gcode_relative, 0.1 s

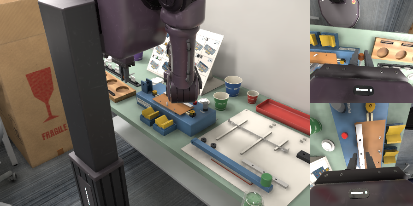R 363 84 96, 0 0 -100, -100 5 0, 26. L 249 295 146, 0 0 -100, 5 100 0, 17. Base. Camera -478 -742 779, 56 65 -52, 73 -68 -6

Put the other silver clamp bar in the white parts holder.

T1 G91 G1 X1.7 Y0.0 Z-2.5
T2 G91 G1 X0.0 Y0.0 Z0.0 A0.0 B0.0 C0.0 S0.0
